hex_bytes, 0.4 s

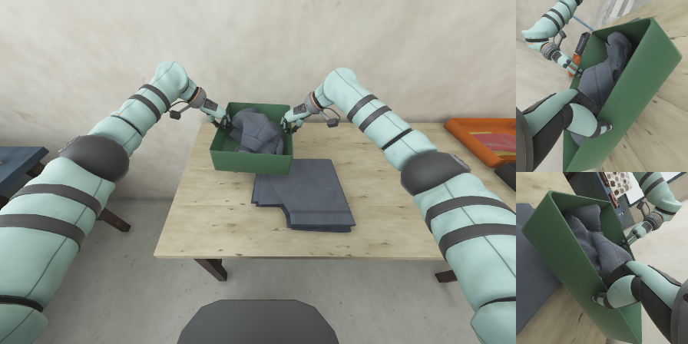R 115 376 497, 3 97 25, -100 0 10, 0, tips 13 35 104, 18 45 105, 3 46 104. L -131 376 519, 2 96 26, -100 0 10, 0, tips 13 -34 104, 18 -43 106, 3 -44 106. Base. Head 0 40. Camera 1321, 0 77 64, 100 0 0

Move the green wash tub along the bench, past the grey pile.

8007FE800800800800FFF8008008008008008008008008007FF7FE800800800800FFF80080080080080080080080080080D8757FB800800
